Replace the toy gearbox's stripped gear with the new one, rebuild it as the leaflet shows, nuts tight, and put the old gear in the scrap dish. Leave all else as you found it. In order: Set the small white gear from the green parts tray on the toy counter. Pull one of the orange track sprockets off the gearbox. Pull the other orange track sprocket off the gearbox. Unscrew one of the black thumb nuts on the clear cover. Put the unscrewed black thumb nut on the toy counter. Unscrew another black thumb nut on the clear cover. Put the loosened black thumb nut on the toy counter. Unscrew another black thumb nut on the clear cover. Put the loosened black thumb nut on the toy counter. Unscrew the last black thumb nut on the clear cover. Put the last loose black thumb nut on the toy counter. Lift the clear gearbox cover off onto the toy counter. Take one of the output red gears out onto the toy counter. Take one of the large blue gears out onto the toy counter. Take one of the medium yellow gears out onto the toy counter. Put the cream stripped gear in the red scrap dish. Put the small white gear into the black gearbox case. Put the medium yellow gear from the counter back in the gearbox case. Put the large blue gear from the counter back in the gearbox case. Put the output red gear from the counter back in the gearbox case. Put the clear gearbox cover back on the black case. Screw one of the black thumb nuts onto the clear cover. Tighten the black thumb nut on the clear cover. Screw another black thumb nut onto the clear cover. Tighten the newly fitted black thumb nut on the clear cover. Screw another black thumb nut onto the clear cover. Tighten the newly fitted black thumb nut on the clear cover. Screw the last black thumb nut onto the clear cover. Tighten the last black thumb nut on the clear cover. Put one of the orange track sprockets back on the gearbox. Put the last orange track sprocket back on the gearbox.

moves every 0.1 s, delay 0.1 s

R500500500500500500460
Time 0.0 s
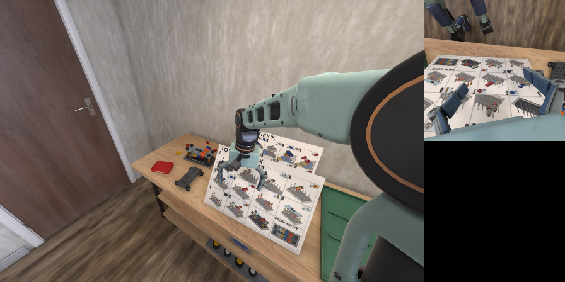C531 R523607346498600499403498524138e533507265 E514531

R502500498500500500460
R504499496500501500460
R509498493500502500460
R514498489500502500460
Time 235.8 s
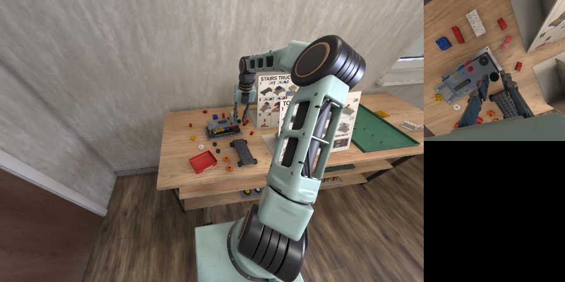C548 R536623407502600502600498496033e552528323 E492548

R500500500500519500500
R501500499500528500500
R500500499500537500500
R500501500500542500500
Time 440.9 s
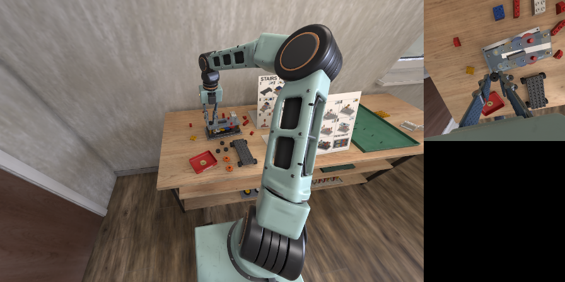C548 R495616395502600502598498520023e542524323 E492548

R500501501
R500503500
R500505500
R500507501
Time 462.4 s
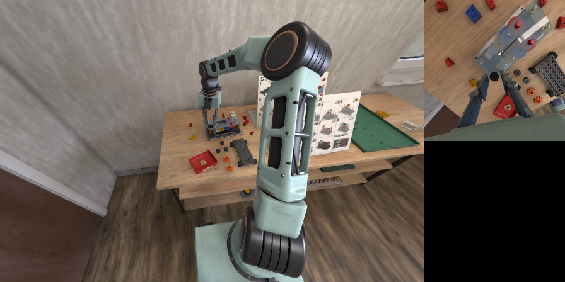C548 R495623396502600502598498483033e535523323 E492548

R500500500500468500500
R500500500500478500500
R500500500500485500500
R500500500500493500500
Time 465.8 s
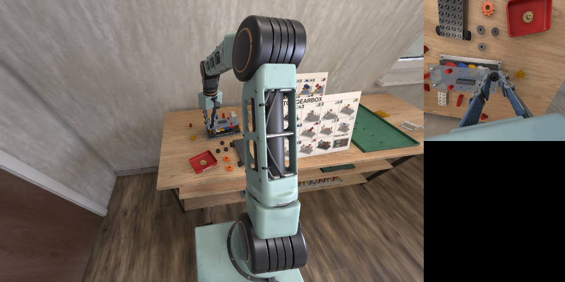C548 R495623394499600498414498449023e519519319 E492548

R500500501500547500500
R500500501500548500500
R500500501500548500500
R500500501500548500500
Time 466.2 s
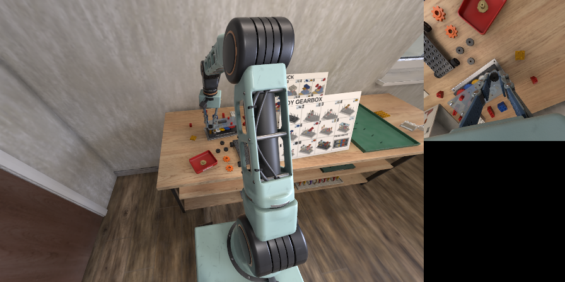C548 R494623394498600499402498520023e514518318 E492548

R500500501500548500500
R500500500500548500500e493500499
R500501500500547500500
R500501501500548500500
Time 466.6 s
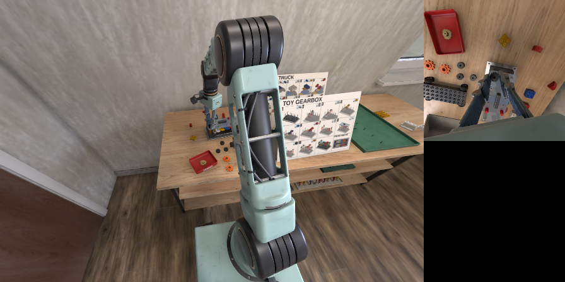C548 R493623395497600500441498581023e510519317 E492548

R500501500500547500500
R500501500500547500500
R500501500500548500500
R500501500500548500500
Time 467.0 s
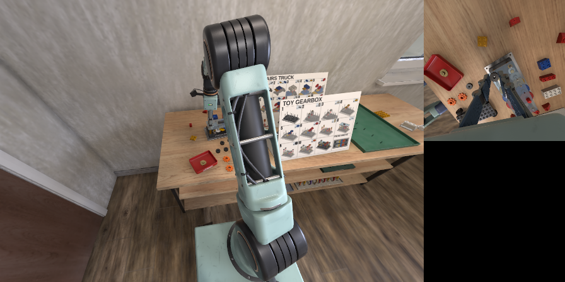C548 R494623396498600502510498599023e505519315 E492548

R500501500500549500500
R500501500499547500500
R500501500499547500500
R500501500500546499500
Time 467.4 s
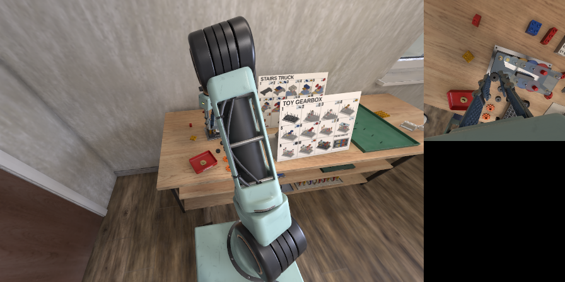C548 R494623396500600503574498568023e500520314 E492548

R500501500500540500500
R500501500500531500500
R500501500500522500500
R500501500500514500500e488505499
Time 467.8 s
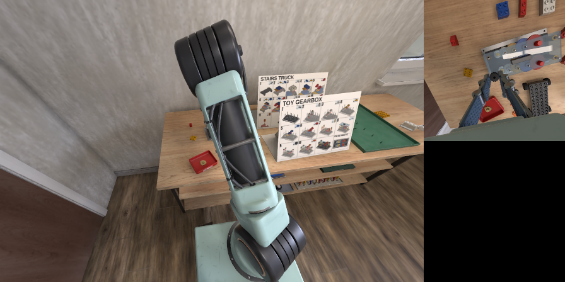C548 R495623396501600502598498519023e495521314 E492548

R500501500500507500500
hold
hold
hold
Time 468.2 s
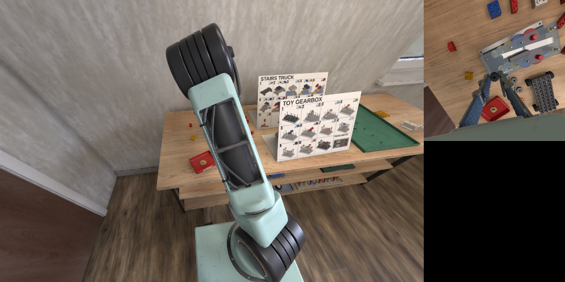C548 R495623396501600502600498509023e492522313 E492548

hold
R500501500500500500515
R500501500500500500509
hold
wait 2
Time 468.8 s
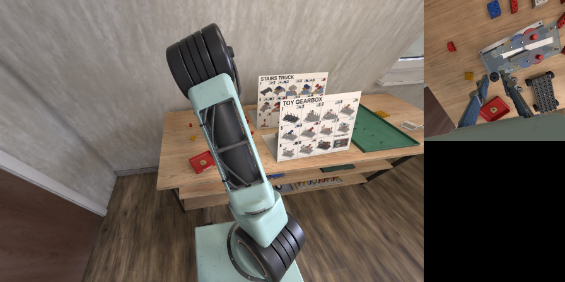C548 R495623396501600502600498509033e492522313 E492548

hold
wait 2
R500500500500495500500
R500500500500489500500
R500500500500481500500
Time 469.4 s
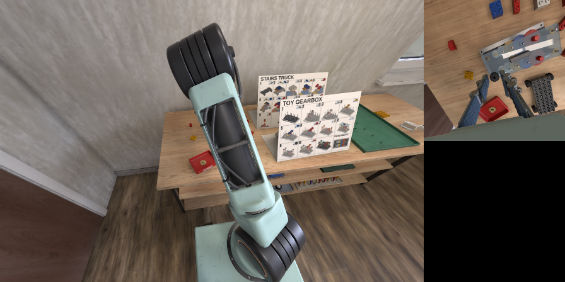C548 R495623396501600502599498514033e492522313 E492548

R500500500500472500500
R500500501500464500500
R500500501500457500500
R501500500500454500500
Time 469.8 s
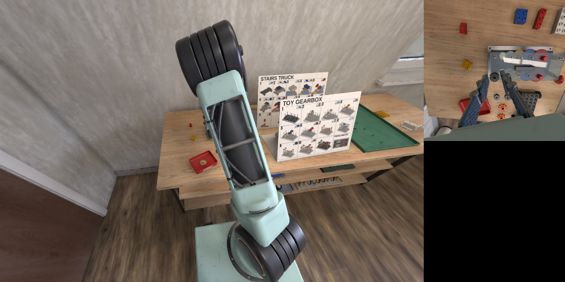C548 R495624396500600503582498558033e495521314 E492548

R500499500500453500500
R500499500500453500500
R500500500500452500500
R500500500500452500500
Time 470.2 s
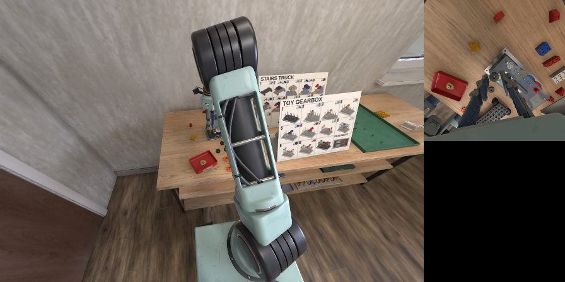C548 R494623396499600502522498597033e501520315 E492548

R500500500500452500500
R500500500500453500500
R500500500500452500500
R500500500500453500500
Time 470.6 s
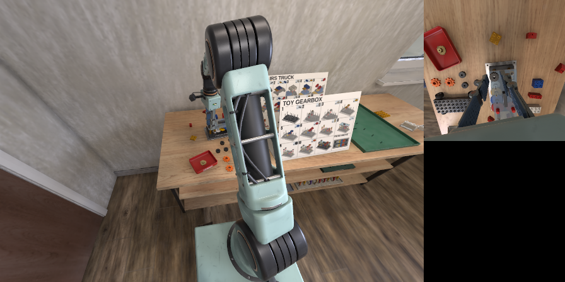C548 R493623395498600501451498587033e506519316 E492548

R500501500500453500500
R500501500500452500500
R500500499500452500500
R500499499499452500500
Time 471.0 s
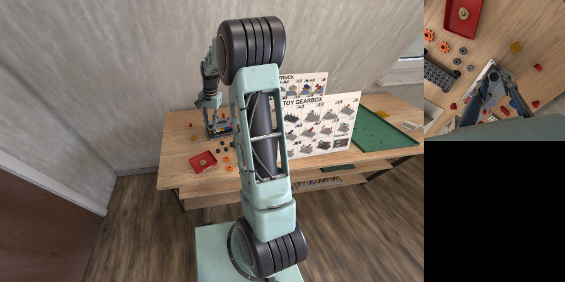C548 R494623394498600499405498532033e511519317 E492548

R500500500499452500500
R500501500500453500500
R500500500500452500500
R500500500500452500500
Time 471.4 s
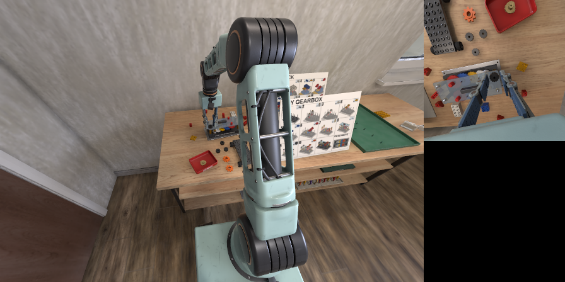C548 R494623394499600498408498460033e515519318 E492548

R501501500500452500500
R501500500500452500500
R500499500500453500500
R499500500500453500500
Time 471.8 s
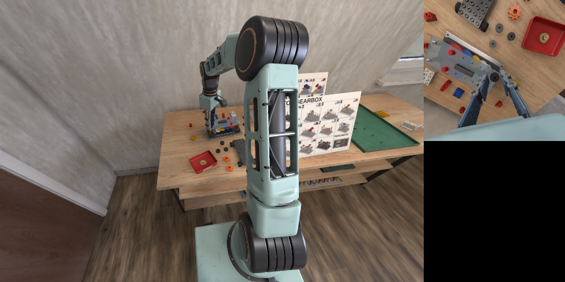C548 R495623394501600498459498409033e520519319 E492548

R500500500500452500500
R501500500500452500500
R500500500500452500500
R499500500500452500500
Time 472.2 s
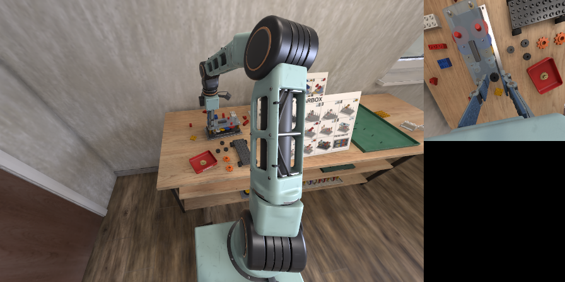C548 R496623395502600499531498405033e525520320 E492548

R500500500500453500500
R500500500500452500500
R500500500500453500500
R500500500500454500500
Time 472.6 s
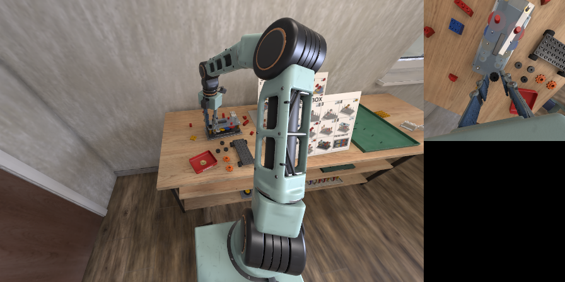C548 R496623396503600501587498450033e530521322 E492548

R500500500500455500500
R500500500500460500500
R500500500500468500500
R500500500500478500500
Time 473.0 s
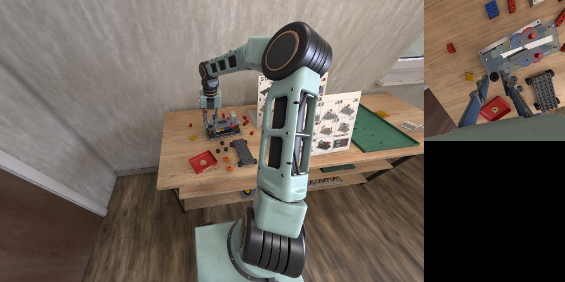C548 R495623396502600502599498512033e535523323 E492548

R500500501500486500500
hold
R500500500500499500500
hold
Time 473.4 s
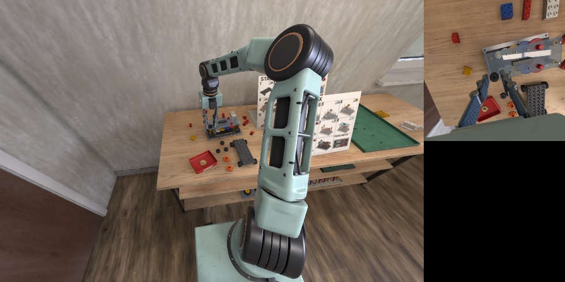C548 R495623396501600503596498529033e537524324 E492548

hold
R500500500500500500477
hold
hold
hold
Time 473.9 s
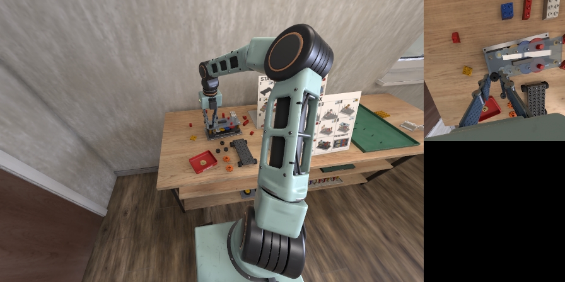C548 R495623396501600503596498529024e537524324 E492548

hold
hold
R500500500500505500500
R500500500500512500500
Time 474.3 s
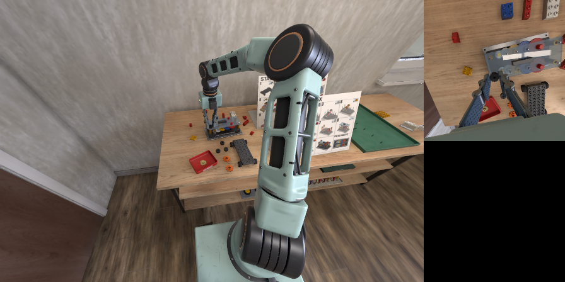C548 R495623396501600503596498529023e537524324 E492548

R500500500500521500500
R500501500500530500500
R500501500500538500500
R500500500500545500500
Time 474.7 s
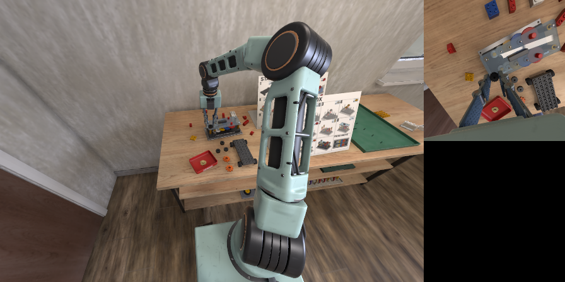C548 R495623396502600502600498499023e534523323 E492548

R500501500500548500500
R500501500500550500500
R500501500500550500500
R500501500500549500500
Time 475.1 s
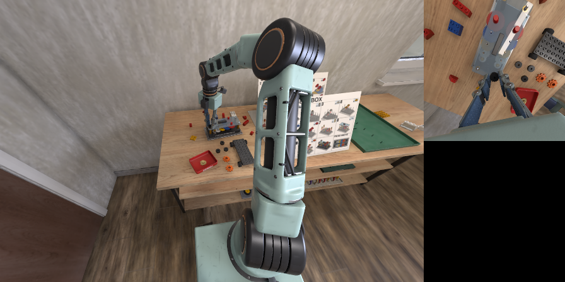C548 R496623396503600500574498433023e529521322 E492548

R500501500500549500500
R500501500500549500500
R500501500500550500500
R500501500500549500500
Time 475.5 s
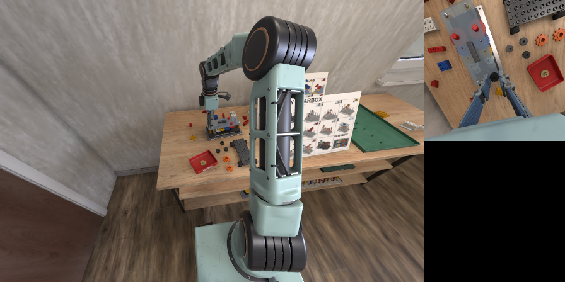C548 R496623395502600498507498400023e523520320 E492548

R500501500500549500500
R500501500500549500500
R500501500500549500500
R500501500500550500500
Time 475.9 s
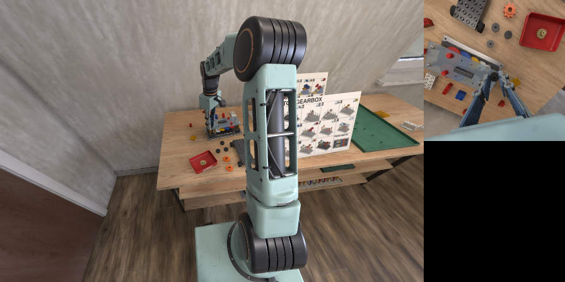C548 R495623394500600497437498423023e518519319 E492548

R500501500500550500500
R500501500500549500500
R500501500500549500500
R500501500500549500500
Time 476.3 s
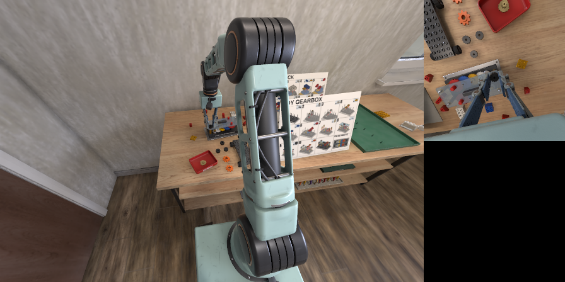C548 R494623394498600498401498488023e514518318 E492548

R500501501500550500500
R500501501500550500500
R500501501500550500500
R500501501500549500500
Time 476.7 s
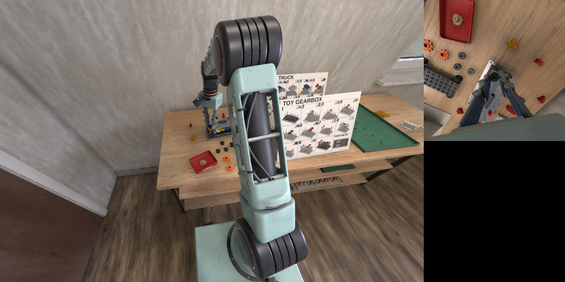C548 R494623395497600500420498560023e509519316 E492548

R500501501500550500500
R500501501500550500500
R500501501500549500500
R500501501500550500500
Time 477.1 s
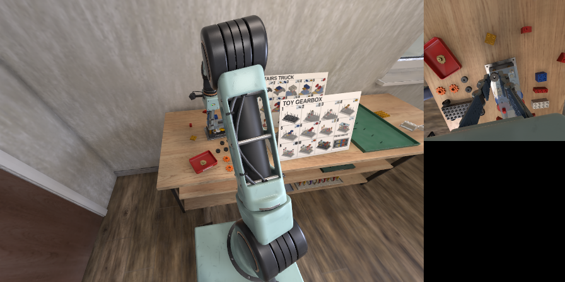C548 R493623396498600502483498599023e504519315 E492548

R500501500500550500500
R500501500499550500500
R500501500499549500500
R500501500500547499500
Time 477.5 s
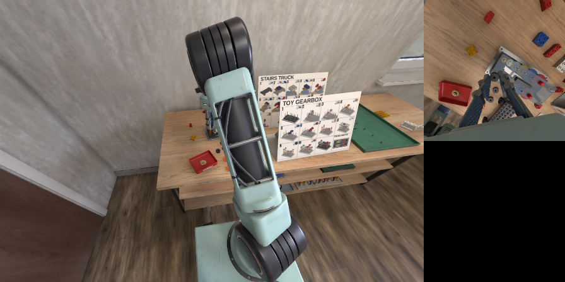C548 R494623396499600503556498583023e498520314 E492548

R500501500500542499500
R500501500500535500500
R500502500500524500500
R500502500500516500500
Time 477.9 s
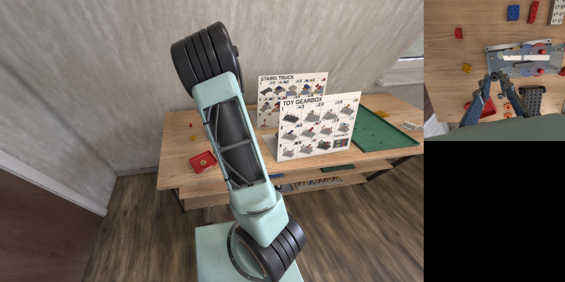C548 R495623396501600503594498534023e493522313 E492548

R500502500500508500500
hold
hold
hold
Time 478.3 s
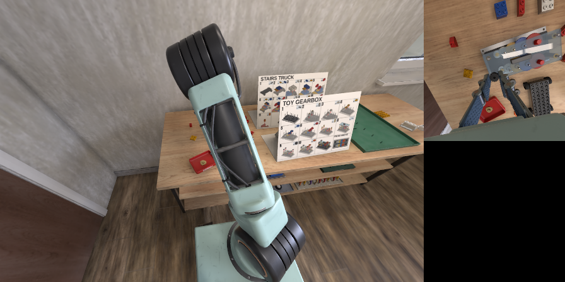C548 R495623396501600502598498519023e492522313 E492548

hold
R500502500500503500500
R500502500499506500500
R500502500499509500500
R500502500500512500500e489505499
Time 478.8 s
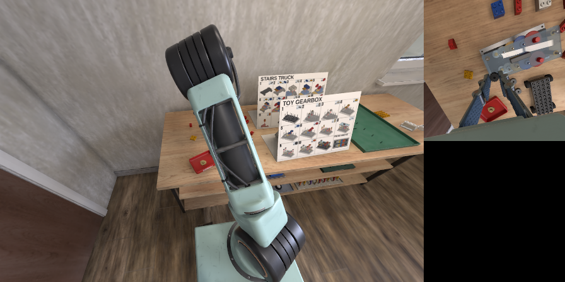C548 R495623396501600502599498513023e492523314 E492548

R500502500500514500500e481508498
R500502500500513500500e475513498
R500502499500511499500e474516498
R500501500500508499500e479514498
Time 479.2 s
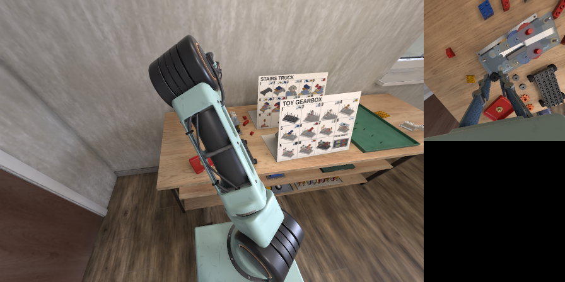C548 R495624396501600502600499494023e485526313 E492548

hold
hold
hold
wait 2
R500501500500500500515
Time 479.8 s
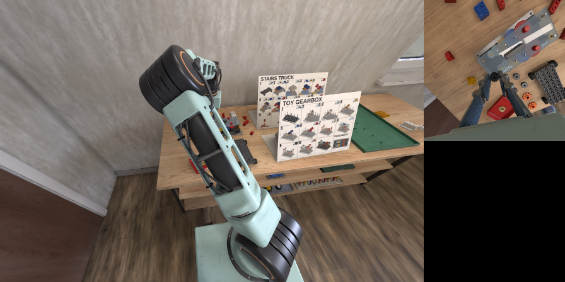C548 R495624396502600502599498489023e480529312 E492548

R500501500500500500510
hold
hold
hold
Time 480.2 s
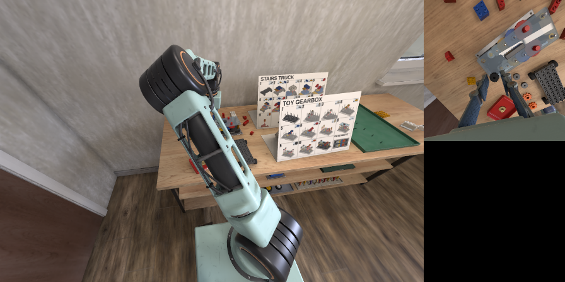C548 R495624396502600502599499489034e480529312 E492548

hold
R500500500500496500500
R500500500500489500500
R500500500500480500500
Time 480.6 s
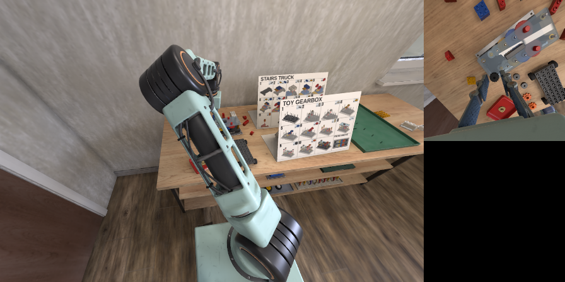C548 R495624396502600502600498491033e480529312 E492548

R500500500500473500500
R500500500500464500500
R500500500500457500500
R500500500500454500500
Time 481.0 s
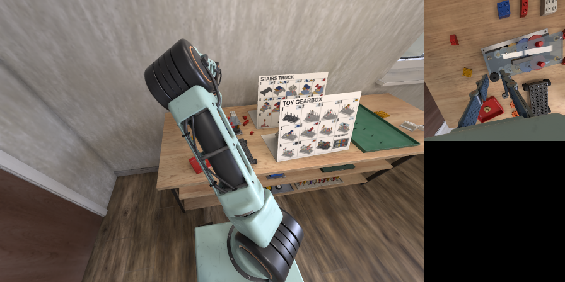C548 R495624396501600502595498532033e483527313 E492548

R500500500500453500500e510495501
R500500500500452500500
R500500500500452500500
R500500500500453500500
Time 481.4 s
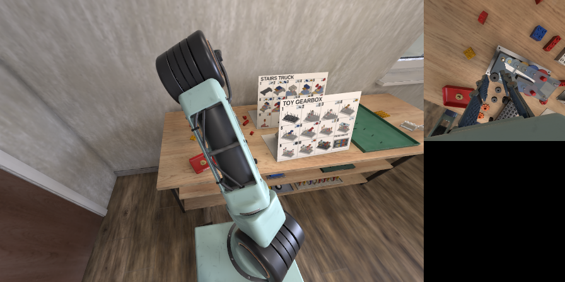C548 R494624396500600502550498587033e489524313 E492548

R500500500500452500500
R500500500500452500500
R500500500500452501500
R500500499500453501500
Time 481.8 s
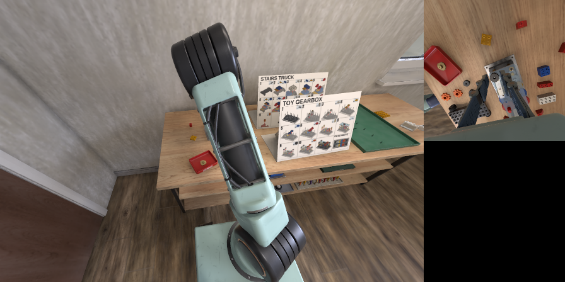C548 R493624395498600501478498598033e495522314 E492548

R501500500500452500500
R500499500500452500500
R499500500500453500500
R500500500500453500500
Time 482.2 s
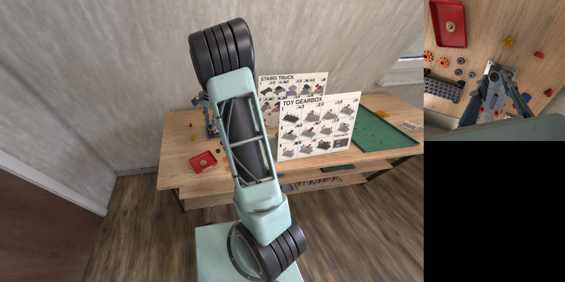C548 R493624395497600500419498558033e500520315 E492548

R500500500500453500500
R500499501500452500500
R500499500500452500500
R500500500500452500500
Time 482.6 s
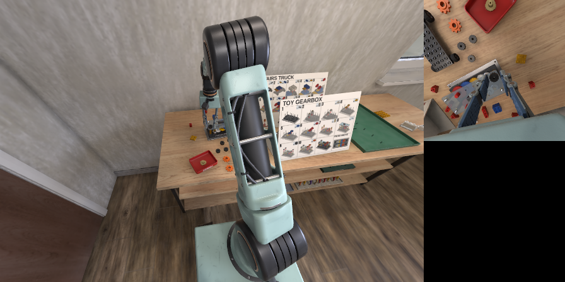C548 R494624394498600498401498489033e506519316 E492548

R500500500500452500500e507499502
R500500500500453500500
R501500500500453500500
R501501500500452500500
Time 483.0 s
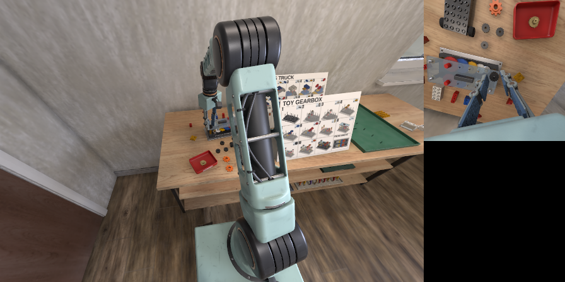C548 R495624394500600498434498425033e510519317 E492548

R500500500500451500500
R499500500500453500500
R500500500500453500500
R500500500500452500500
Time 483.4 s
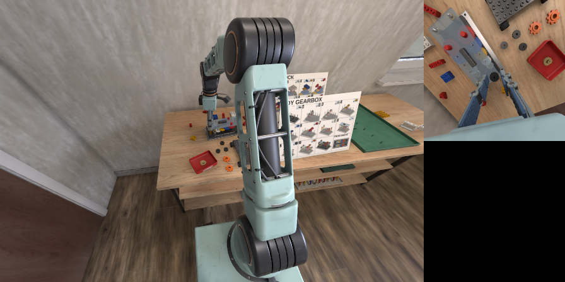C548 R496624395502600498501498400033e515519318 E492548

R500500500500453500500
R500501500500453500500
R500501500500455500500
R500500500500461500500
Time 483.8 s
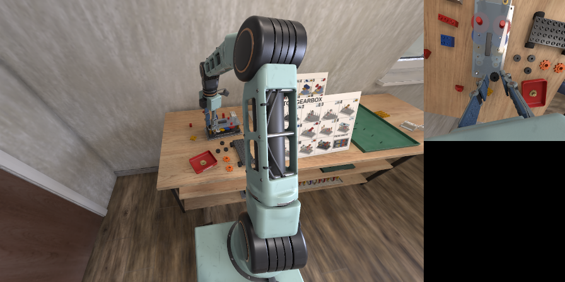C548 R496624395503600500568498427033e520519319 E492548

R500500500500468500500
R500500500500478500500
R500499500500486500500
R500499501500493500500
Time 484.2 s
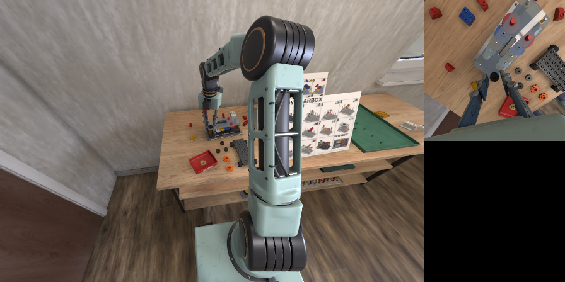C548 R495624396502600501594498467033e523520320 E492548

R500500501
hold
hold
R500500500500500500477
hold
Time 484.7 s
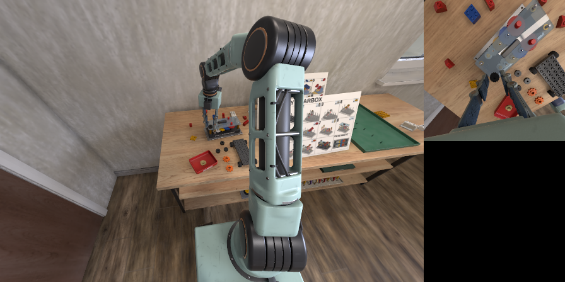C548 R496624396502600501596498473033e524520320 E492548

hold
hold
hold
hold
